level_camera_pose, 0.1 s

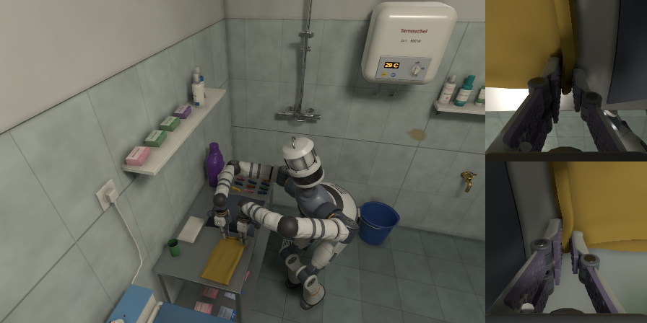R -132 1173 959, 3 99 -11, -37 -9 -93, 8. L -27 1173 922, -3 100 -9, 36 9 93, 11. Camera 1895, -2 59 81, 100 3 0
R467793490503599489463491407008 L493793480497600491536509593011

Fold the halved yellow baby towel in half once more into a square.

R467794489503599489463491407004 L493794480497600492536509593007
